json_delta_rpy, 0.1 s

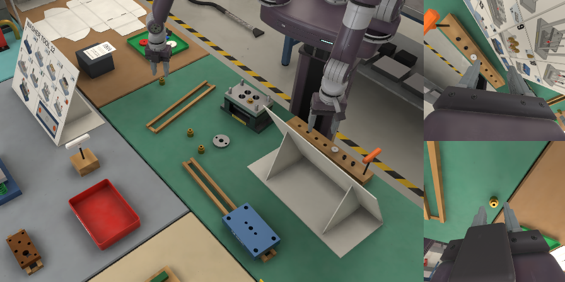R 369 -499 910, 0 0 -100, 40 -92 0, 39. L 402 196 1033, 0 0 -100, 50 -86 0, 60. Base. Camera 1348 444 1974, -55 -39 -74, -58 82 0

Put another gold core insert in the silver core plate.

{"right": {"position": {"x": 0.5, "y": 0.2, "z": -6.7}}}
